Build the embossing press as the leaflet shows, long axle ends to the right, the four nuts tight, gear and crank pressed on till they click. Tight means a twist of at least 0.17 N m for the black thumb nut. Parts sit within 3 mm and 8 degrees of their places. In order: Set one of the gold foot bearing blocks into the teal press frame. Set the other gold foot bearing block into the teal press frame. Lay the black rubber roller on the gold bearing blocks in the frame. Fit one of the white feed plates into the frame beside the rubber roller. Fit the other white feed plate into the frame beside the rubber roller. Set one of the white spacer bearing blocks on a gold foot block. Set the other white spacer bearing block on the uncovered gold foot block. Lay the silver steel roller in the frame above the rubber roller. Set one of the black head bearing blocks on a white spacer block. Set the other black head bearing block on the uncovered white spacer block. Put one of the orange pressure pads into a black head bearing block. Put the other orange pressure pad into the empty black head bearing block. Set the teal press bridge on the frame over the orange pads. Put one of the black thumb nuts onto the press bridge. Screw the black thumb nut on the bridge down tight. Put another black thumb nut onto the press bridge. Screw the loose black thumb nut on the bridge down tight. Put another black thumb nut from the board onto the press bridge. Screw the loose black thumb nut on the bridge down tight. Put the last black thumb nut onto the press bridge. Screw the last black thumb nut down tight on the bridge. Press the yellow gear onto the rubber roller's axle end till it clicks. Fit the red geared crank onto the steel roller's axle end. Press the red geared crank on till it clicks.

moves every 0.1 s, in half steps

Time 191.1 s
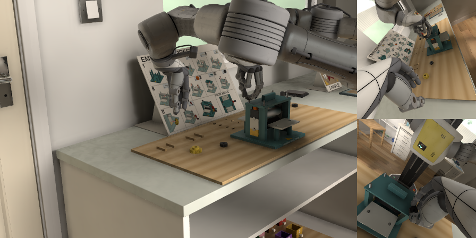C517 R552591607502600504571502429016t516534634i525566636m506565635r489546560e615540628 L495582546501600501474502403030t515472634i525426635m507426635r488426631e531524448

Rt496513496e495524499
Rt496512496e493534500
R504504500498500501500t495512496
R504506500497500502500t495512497i499494498
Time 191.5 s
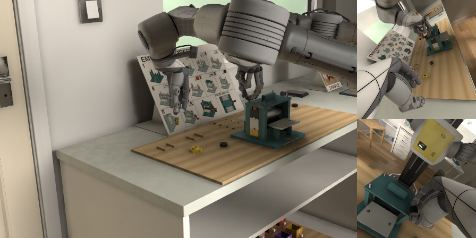C517 R552591607502600504570502429016t516534634i526566636m507565635r489546560e615544629 L495582546501600501474502403030t515472634i525426635m507426635r488426631e531524448

R505508501494500501500t497509498i499496498m500499499
R505508501494504501500t497509497
R504504500497526502500t497510497
R504500500498550501500t497512496i499494498m500497499
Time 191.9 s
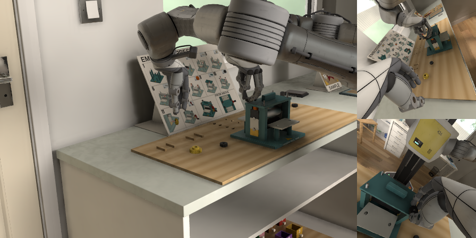C517 R551593607500600501560500420017t516533634i526566635m507566635r489546560e617546632 L495582546501600501474502403030t515472634i525426635m507426635r488426631e531524448

R506500499498576501500t497517495i499492498m500495498
R506498499500596500500t498521493i498490497m500492497e571500574
R507498500498606501500t498522493i498490497m500493497
R507498500498608501500t498521493e592480571
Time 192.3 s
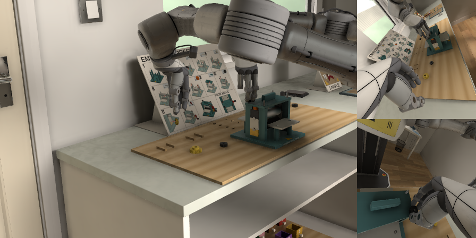C517 R551593607501600501504501400015t516534634i526566635m507565635r489546560e632546647 L495582546501600501474502403030t515472634i525426635m507426635r488426631e531524448

R505498501498608501500t498519494
R504498500498606504500t497518494e583448542
R504500500498598504500t497517495m500494498
R504500500499590503500t497517495i498491497
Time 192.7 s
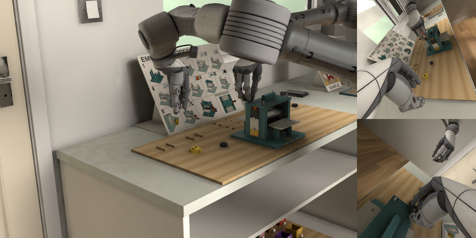C517 R551593607502600501426502433015t516535634i526566635m507566635r489546560e649534656 L495582546501600501474502403030t515472634i525426635m507426635r488426631e531524448

R504500500499586503500t497516495
R505500497498584504500t497516495
R505500497498582504500t496514495i498491497e502488496
R505500497499588503500t496514495m500494497
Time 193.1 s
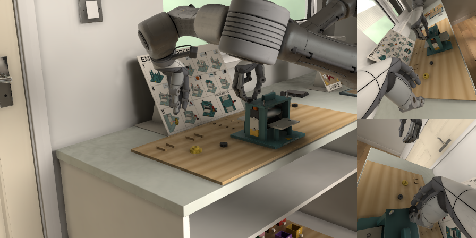C517 R551593607501600500402501481015t516535634i526567635m507566635r489546560e653523655 L495582546501600501474502403030t515472634i525426635m507426635r488426631e531524448

R504500495500600500500t496513496
R504500495501606502500t496514496
R504500495501606502500t496516495i498489496m500492497e430482448
R502500496502606499500t496516495
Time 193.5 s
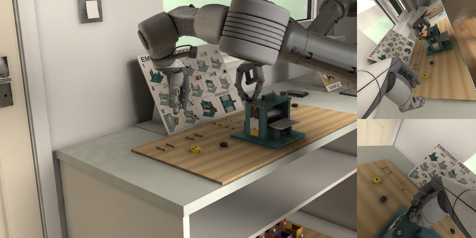C517 R551593607500600498416501555015t516536634i526567635m507567635r489546560e643522648 L495582546501600501474501403030t515472634i525426635m507426635r488426631e531524448

R503500498502606499500t496516495
R503498498503592501500t496516495e430484432
R502498499503574498500t496513496i499490497m499493497
R502498499503550498500t498506498i499496499m500497499
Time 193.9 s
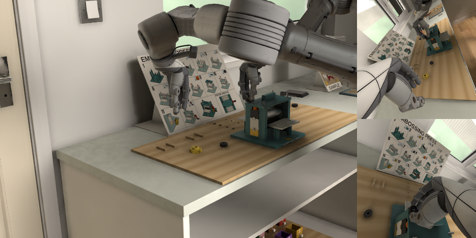C517 R551593608500600499474501597015t516535634i526567635m507566635r489546560e629518635 L495582546501600501474502403030t515472634i525426635m507426635r488426631e531524448

R503498498502526499500t500500499i500501500m500501500
R504498500500490500500t500499500
R504498502500456500500i500501500m500501500
R504500502500426500500t500499500m500501500
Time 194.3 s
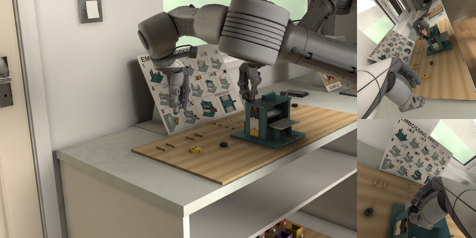C517 R551593608500600499458501591019t516534634i526569635m507568635r489546560e630519636 L495582546501600501474502403030t515472634i525426635m507426635r488426631e531524448

R503500501501404502500t500498500i500502500m500503500e562514563
R503500501499394503500t499496500i500504500m500505500
R504498500498392501500i500503500
R504498500498392501500r500499502e568526553
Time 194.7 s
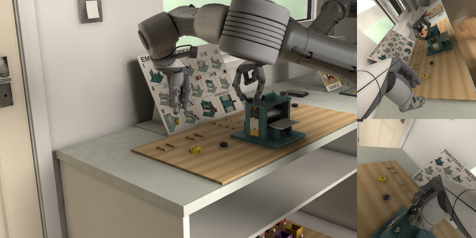C517 R551593607501600500406501534027t515530634i526572636m507573635r489546560e644523650 L495582546501600501474502403030t515472634i525426635m507426635r488426631e531524448

R503498501498394501500r500499506
R503496501497402502500t500499500r500498508
R501496502497412502500r500498507
R500496504497420502500r500499505
